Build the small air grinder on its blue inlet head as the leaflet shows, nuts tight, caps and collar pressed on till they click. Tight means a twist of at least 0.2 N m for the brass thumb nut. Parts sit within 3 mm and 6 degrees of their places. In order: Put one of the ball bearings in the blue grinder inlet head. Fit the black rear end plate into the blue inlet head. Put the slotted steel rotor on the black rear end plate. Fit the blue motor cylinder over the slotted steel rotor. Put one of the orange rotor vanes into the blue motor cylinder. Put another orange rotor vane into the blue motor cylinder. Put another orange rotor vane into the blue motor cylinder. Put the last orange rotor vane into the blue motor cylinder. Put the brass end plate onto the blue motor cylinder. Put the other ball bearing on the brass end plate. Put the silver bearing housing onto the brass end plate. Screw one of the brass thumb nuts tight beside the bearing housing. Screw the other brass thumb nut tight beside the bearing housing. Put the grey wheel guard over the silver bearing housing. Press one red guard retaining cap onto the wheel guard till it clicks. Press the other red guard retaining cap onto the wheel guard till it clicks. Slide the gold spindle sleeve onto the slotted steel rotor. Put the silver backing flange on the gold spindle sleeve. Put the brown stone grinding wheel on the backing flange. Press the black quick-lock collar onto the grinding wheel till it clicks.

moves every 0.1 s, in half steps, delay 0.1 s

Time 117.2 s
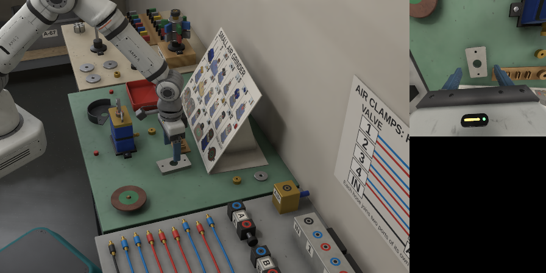C538 R475771574499600500462500593075e409645583

R498516499501500498500
hold
R500500500500500500500
hold
R500500500
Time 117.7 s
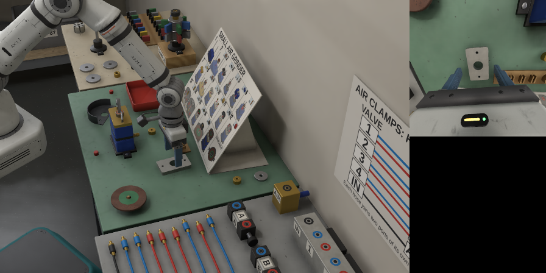C538 R475774574500600500461500592075e412647582

R500508500
R502518501
R502528501
R502534501
R500532500
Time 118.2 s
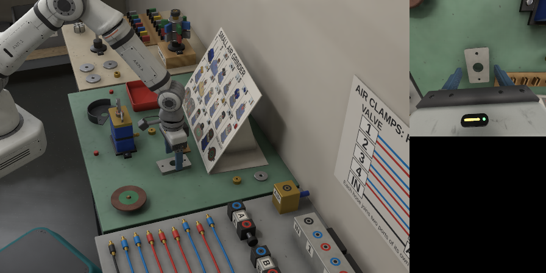C538 R475778574500600500461500592075e414649582

R500522500
R500510500
hold
R500500500
R499500502500500500468
hold
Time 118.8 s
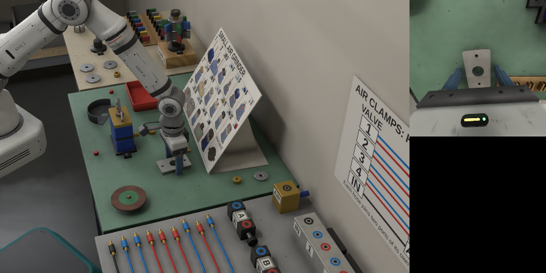C538 R475783574500600500461500592075e416652581

hold
hold
hold
hold
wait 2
R500488500
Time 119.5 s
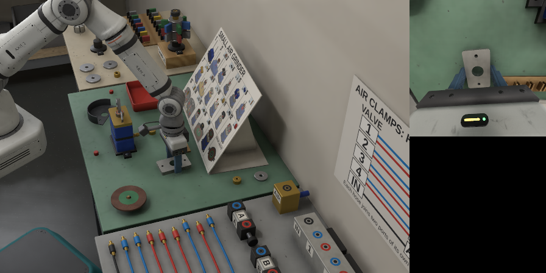C538 R475783574500600500461500592056e416652582

R498472499500498500500
R492448502500492500500
R484428509500484500500
R471416521500470500500
R458414528500458500500
